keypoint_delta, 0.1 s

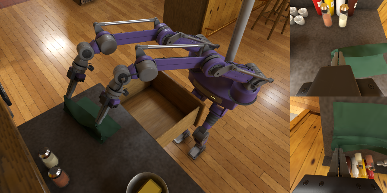R -364 773 650, -43 80 -42, 73 4 -68, 2. L -197 772 503, -46 78 -42, -73 -7 68, 2. Camera 1149, 1 77 64, 100 -1 0

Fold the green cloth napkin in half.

R492491486476475488482477482 L494490483480478486473479492
